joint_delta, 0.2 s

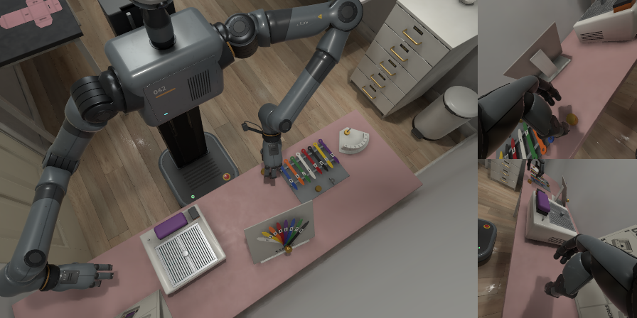R joints -10 41 33 105 80 -99 -63, 391 -496 115, 1 0 -100, 56 83 1, 52, tips 17 12 124, 27 81 125, 6 81 125, -13 40 66. L joints 79 87 -108 140 -152 42 -101, 373 165 77, 0 0 -100, -93 37 0, 48, tips 17 -15 123, 27 -80 125, 6 -79 125, -13 -40 67. Torso joints 686. Base. Camera 612 -144 1043, -31 23 -92, 54 84 3

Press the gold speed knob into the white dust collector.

Rt500500500i500500500m500500500r500500500 L471478504483465502522493t500498500i500501500m500501500r500499500 B500500500
